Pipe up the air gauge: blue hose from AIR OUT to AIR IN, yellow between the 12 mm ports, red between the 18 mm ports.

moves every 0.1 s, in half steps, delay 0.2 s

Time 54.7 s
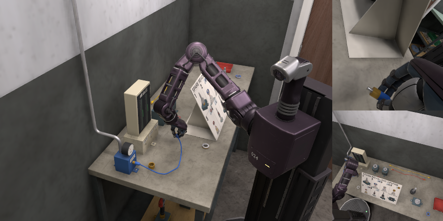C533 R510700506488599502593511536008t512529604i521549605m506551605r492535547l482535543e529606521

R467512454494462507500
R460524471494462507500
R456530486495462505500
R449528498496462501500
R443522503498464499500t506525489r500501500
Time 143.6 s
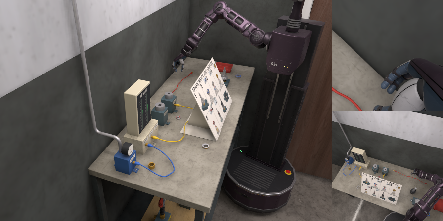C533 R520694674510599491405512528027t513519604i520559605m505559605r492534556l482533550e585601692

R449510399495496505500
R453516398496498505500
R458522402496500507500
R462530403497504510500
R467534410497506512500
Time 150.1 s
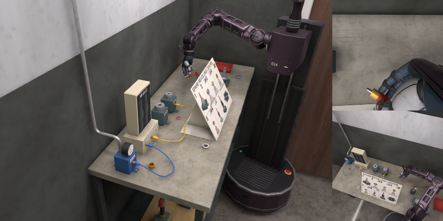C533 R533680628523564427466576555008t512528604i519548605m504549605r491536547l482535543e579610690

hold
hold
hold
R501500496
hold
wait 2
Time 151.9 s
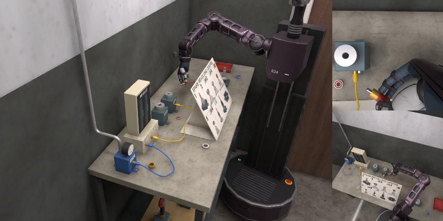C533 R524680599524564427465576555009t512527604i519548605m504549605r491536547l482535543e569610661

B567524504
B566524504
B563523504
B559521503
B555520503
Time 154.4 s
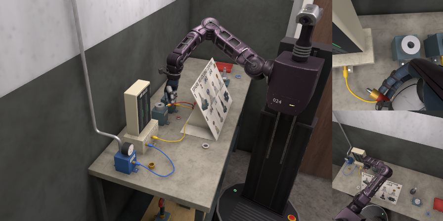C533 R504670534512571431468569565009t512527604i519548605m504549605r491536547l482535543e554598591

R505504505517532505500
R502524492515534504500
R500538484514534502500t501512496
R495554474514534502500
R491568466514536502500
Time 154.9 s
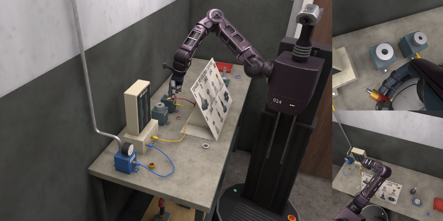C533 R505668539489581443487556582009t512527605i519548605m505549605r491536547l482535543e556589586

R486580459513536499500
R483584456511534499500e426592461
R485574463508530500500t501513496e442584463
R489558472506522502500t502514495i499493497m500493496e461574475
R490550476504518501500t502516495m500492496e469564475
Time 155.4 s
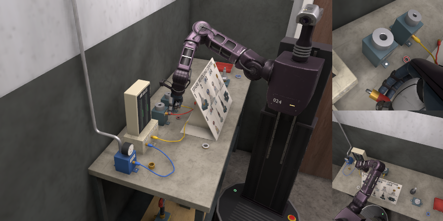C533 R502684532475587458511546588009t512527604i519548605m505549605r491536547l482535543e538603576

R487550480506520500500t502515495e469536454
R482552483507522498500t502517494i499492497e469504431
R481548485507518498500
R486536492504514499500
R492522500502510499500
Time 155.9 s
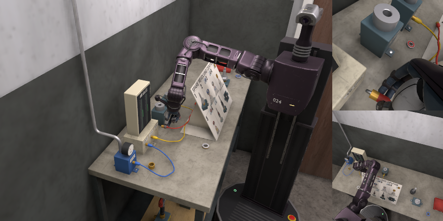C533 R497701525467590471532540586008t512527604i520548605m505549604r491536547l482535543e529615564

R498510501t502514496i498494498m500493497
Rt502511497i498495498m500494497
hold
Ri499495498
R502498501
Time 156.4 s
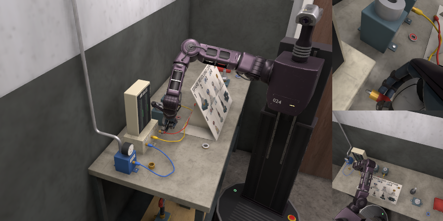C533 R494707525466591476539537585009t512527604i519548605m506549605r491536547l482535543e526615556

hold
R504498501501506502500
R504498499501514504500
R504498499501514502500
R502498501501512502500
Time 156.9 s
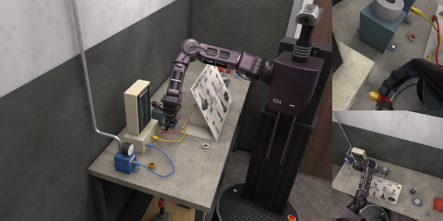C533 R495707525465591476539537584009t512527604i519548605m506549604r491536547l482535543e526615556

R502500501
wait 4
R502498501
hold
R503498503t503512496
hold
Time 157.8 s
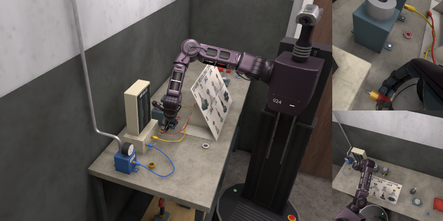C533 R495707525462590480546537581009t512527604i519548605m506549604r491536547l482535543e526615555

hold
hold
hold
R499498496
R498498493502496501500
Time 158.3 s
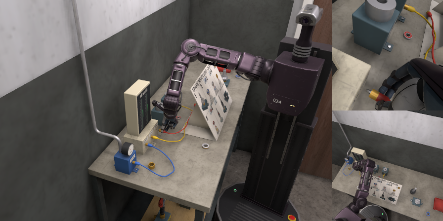C533 R495707525462590480546537581009t513527604i519548605m506549604r491536547l482535543e526615556

R495498495
R494498500
R493498502
R495498505
R495498503499500502500
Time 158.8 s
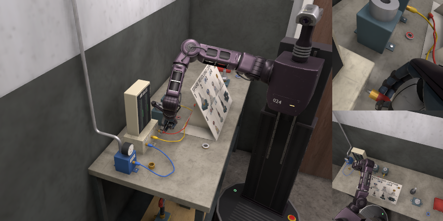C533 R493707525462590480544537582009t513527604i519548605m506549604r491536547l482535543e526615554

R495500503
R493500504t502513496
R490500506t503514496i499494498m499493497
R488500505t504516495i499493497m499492496
R502500499t505517495m499491496
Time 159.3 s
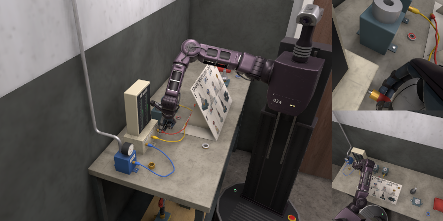C533 R492707525461590480544537582009t511527604i519548605m506549604r491536547l482535543e526615554

hold
hold
hold
hold
hold
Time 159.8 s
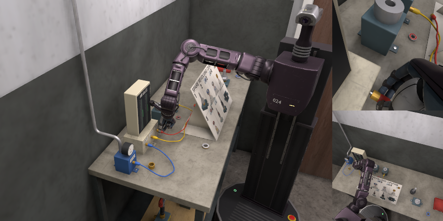C533 R492707526461590480544537582008t512527604i519547604m505549605r491536547l482535543e526615555

R504500499t504520492i499492497m500489494
R504500501
R503498503500502500500t504521492
R499498502498504499500i498491497
R496498501497506497500i498492497
R492498500497508497500
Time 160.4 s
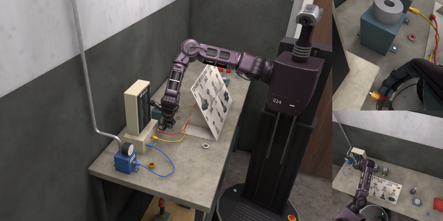C533 R492707526461590480544537582007t512528604i520547604m506549604r491536547l482535543e526615555

R490498499496508499500
R489498501498508499500
R487500501498506499500
R487500501498504499500t507519492m498489494
R485500500498504501500
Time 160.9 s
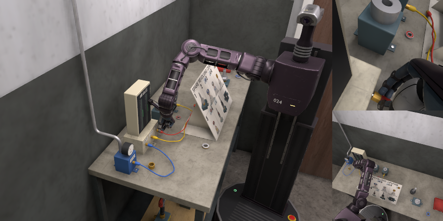C533 R491706526462590480551538577005t510529604i519546604m506548604r491536547l482535543e526616555

R485502502t508512496i500496499m499491496
R485502502t502505499i500499500m500496499r500500501l500500501
Rt502506498i500498499m500495498r500500502
Rt501502500i501500500m500497499l500500502
Rt502499500i501501500m500497499r500499502l501499502
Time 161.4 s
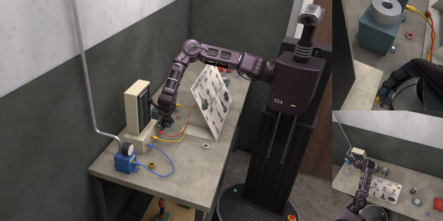C533 R490706527460590481551539577000t512535602i519544604m505549605r491536547l482535543e526616555

hold
Rr500499502l501499502
R499502498500500500500
Rt502501500
R499502498t502500501
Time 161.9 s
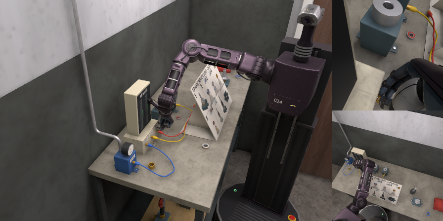C533 R489706527458589481550539577001t512534602i520545604m506550605r491534550l482533546e526616555

hold
R501500498500500500500
R501500498
hold
Rt501501500i500499500m499496499r500500501
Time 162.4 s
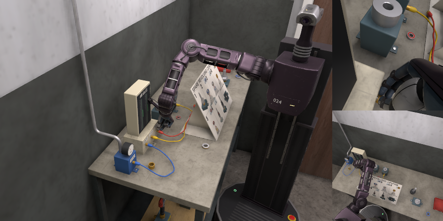C533 R489705527458589482550539577001t512534603i520545604m506549605r491534551l482533546e526615555

hold
R501500498
hold
R501500498
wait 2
Rt501498500i500503501m500499499r500500501l500500501
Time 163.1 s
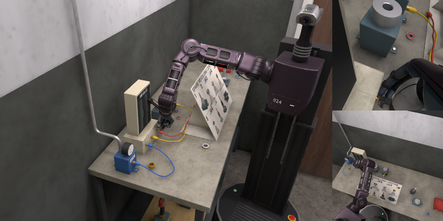C533 R489705527459589482550539577000t512534603i520545604m505549605r491534552l482533547e526615556

Rt501493501i500508501m500504499r500499502l500499502
Rt500490502i500510501m501506500r500499503l500499502
Rt500490502m501506501l500499502
Rt500494501m500505501
Rt500498500m500502500l500500501
hold
Rm500499500
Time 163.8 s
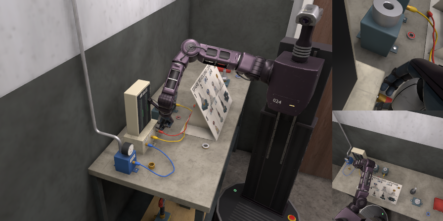C533 R489705527459589482550539577018t512524605i520554605m506555605r491533555l482532549e526615555

hold
R502500499
R499504498497498497500
R497506497493496494500
R500504500493494496500
R502506501493494496500
R502506499494494498500
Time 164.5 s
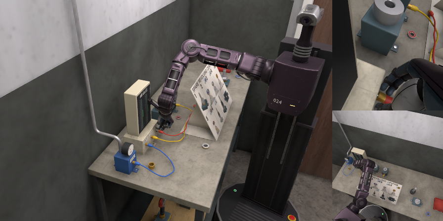C533 R489706526459589480549540577019t513523604i520555605m505555605r491533555l482532550e526616555

R507504498495494496500
R509502498495494496500
R509500498494494498500
R509500498496494501500
R509500498496494501500
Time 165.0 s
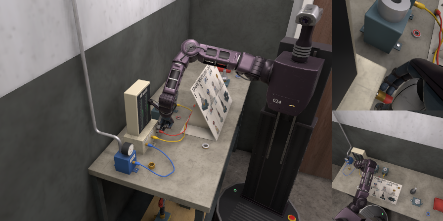C533 R490707526461588474545543578019t513523604i520555605m505555605r491533555l482532550e527616559

R509500498496494501500
hold
R504500499498498499500
R502500499500498500500
hold
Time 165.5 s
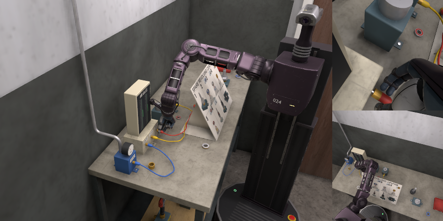C533 R491707526462587468541546579019t513523604i520555605m505555605r491533555l482532550e528617562

hold
R502496501
hold
hold
hold
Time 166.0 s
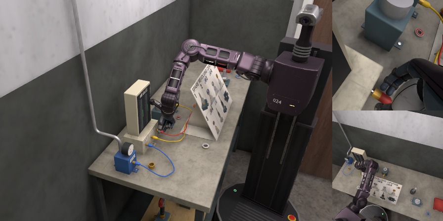C533 R491707525462587468540546579019t513523604i520555605m505555605r491533555l482532550e528617562

R502498499t500505500i500496500m500494500
hold
Ri500496500m500494500
Rt500505500i500495500m500499499
Rt500499500
Rt500501500i500498500m500498499
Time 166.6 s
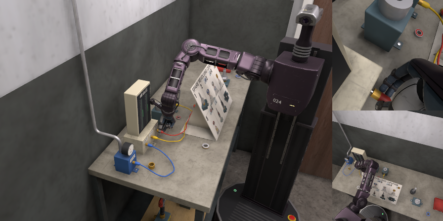C533 R492707526462587468540546579012t513527605i520552605m505552606r491533555l482532550e528617562

Rt501507498i499498499m500494499
Rt501514496i499496498m499492498r500500498l501501498
Rt502517494i499493497m499491496
Rr500500497
Rm500491496l501500498
Rr500500498
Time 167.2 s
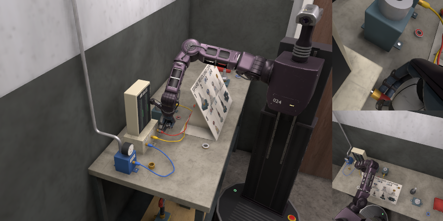C533 R492707526462587468540546579009t512528605i520550605m505550606r491534554l482533548e528617562

Rr500500498l500500498
hold
Rr500500498l500500498
hold
Rr500501498l500501498
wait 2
R502498501t503523490i498489496m499487494r500501499l500501499
R501498502t504531485i497485494m498483492
R499498502t504531484m498483491r500501499
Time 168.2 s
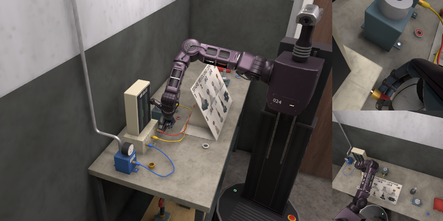C533 R492707525462587468540546579008t513528604i520549605m506550606r492534548l482534543e528617562

R496498501500502500500r500501499
R491498502
R489498501
R487498501498502499500
R485498500
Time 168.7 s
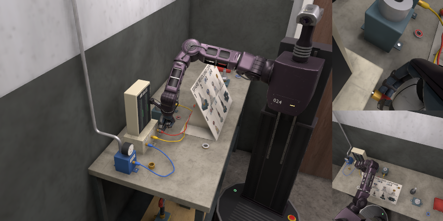C533 R491707526463587468541546579007t510530604i519548605m506550606r492536547l482535543e528618563

R483498502
R481498501
R479500501
R477500502
R477500502
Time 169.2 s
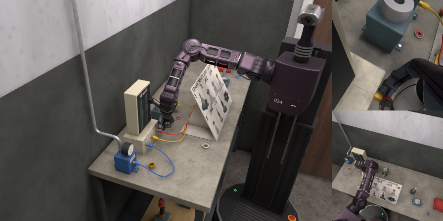C533 R490706526462587469541547578006t508530603i519548605m505550606r492536547l482535543e528618562

R494504498500500500500
R497502495497500495500
R497502497498500493500
hold
hold
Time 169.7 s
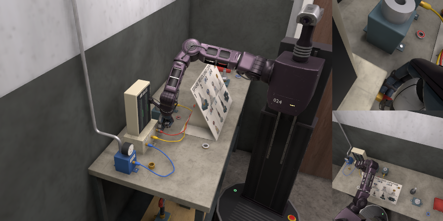C533 R489707527461586469540547579006t508530603i520548605m506551606r492536547l482535543e528617562

hold
R499500498500500500500
hold
hold
hold
hold
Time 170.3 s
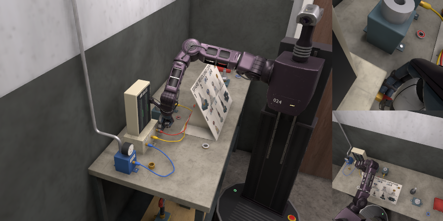C533 R489707527460586469540547579006t508530603i520548605m506551606r492536547l482535543e528617562

R501500498500500500500
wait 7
Rt505522491i498490496m499487494
Rt501507498i499497499m500496498
Rt500499500i500501500m500501500
R501500498t500497500i500503500m499503500
Rt501495500i500505500m499505500
Rt503490500i500511500m499509499r500498502l500499501
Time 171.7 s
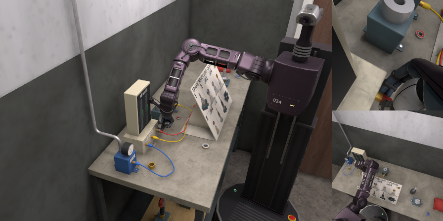C533 R490707527460586469541547578009t508529604i519549605m506552606r492536547l482535543e528617563

Rt504492500m500506499r500498505l500498505
Rt503495500i500504500m500503499r500499504l500499504
Rr500500503
Rr500500502l501500501
Rl500500501
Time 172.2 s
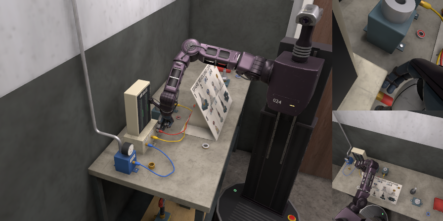C533 R489707526460586469541547578028t512520604i520560605m505560605r492534551l482533546e528617562

Rt501501501r500500502l500500501
R506494500499500498500l500500501
R520476503497502495500r500500502l500500501
R533460507495506495500l500500501e519492543
R539456517491516495500l500500501e525480546
R537460531487526494500r500500501l501500502e528450535
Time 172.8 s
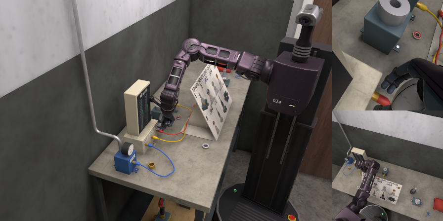C533 R492704527462587468543547577026t513520605i519559605m505559605r492534554l482533548e529617565

R543458547488532492500e536424528
R548454561488534491500e545412525
R554454569491536489500e552418529
R555458571492536485500
R555466573494534484500
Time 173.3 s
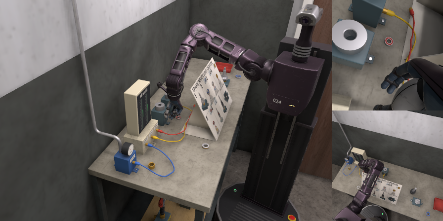C533 R502693538459586468562551559026t513520605i519559605m505559605r492534556l482533550e537603574

R554474575495532482500
R553484572495532480500
R551492570494532478500
R550502568494530476500
R549510565494528476500
